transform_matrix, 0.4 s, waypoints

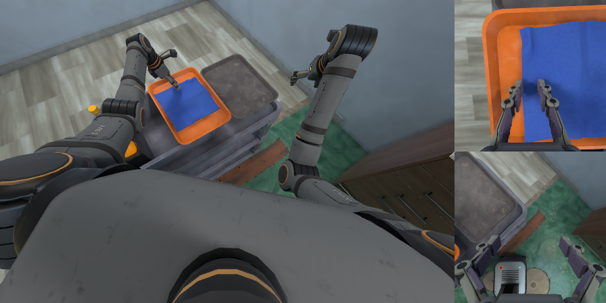R 583 -191 1101, 44 -5 -90, -1 -100 5, 106. L 641 392 928, 21 -22 -95, -72 -69 1, 28. Camera 110 13 1526, 35 7 -93, 20 -98 0
right matrix: 0.898 -0.012 0.440 0.583 0.013 -0.998 -0.054 -0.191 0.440 0.054 -0.896 1.101; gripper: 0.106
left matrix: 0.663 -0.720 0.207 0.641 -0.684 -0.694 -0.224 0.392 0.305 0.007 -0.952 0.928; gripper: 0.028

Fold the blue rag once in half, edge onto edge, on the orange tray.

right matrix: 0.898 -0.012 0.440 0.583 0.013 -0.998 -0.054 -0.192 0.440 0.054 -0.897 1.102
left matrix: 0.663 -0.718 0.213 0.642 -0.686 -0.696 -0.212 0.393 0.301 -0.005 -0.954 0.925
